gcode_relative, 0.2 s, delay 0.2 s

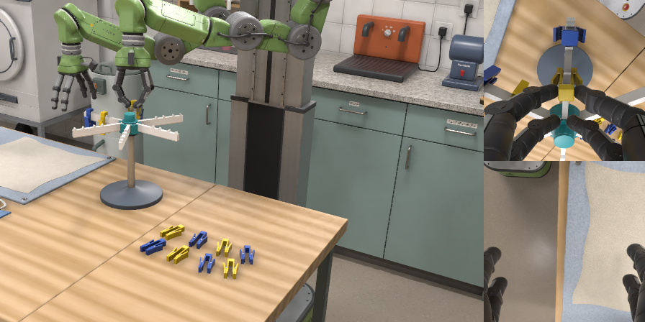R 346 -473 164, 0 0 -100, 100 7 0, 126, tips 18 -74 147, 18 74 147, -18 74 147, -18 -74 147. L 471 -152 248, 16 8 -98, -49 87 0, 14, tips 18 16 147, 18 -13 147, -18 -12 146, -18 10 146. Base. Camera 1740 828 741, -83 -42 -38, -47 88 5

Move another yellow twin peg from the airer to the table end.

T2 G91 G1 X0.3 Y0.1 Z14.8 A0.0 B0.0 C0.0 S0.0
T2 M100 (middle) 0.0 1.0 0.8
